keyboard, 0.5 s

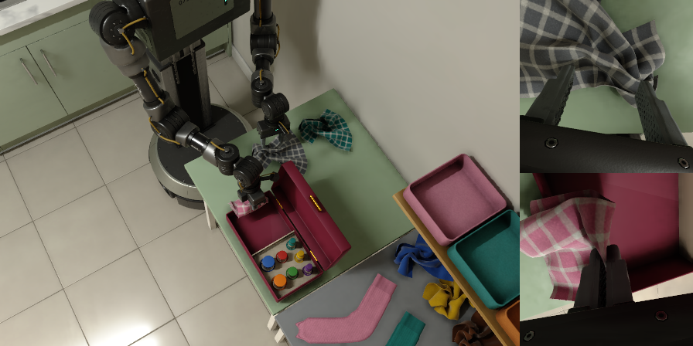R 36 1650 604, 11 98 -19, 50 -22 -84, 3. L 102 1675 863, 0 99 -14, -93 -5 -35, 60. Base. Camera 1753, 3 91 40, 100 -3 0

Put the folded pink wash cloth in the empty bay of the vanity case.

R> d18 f24 s29 x2
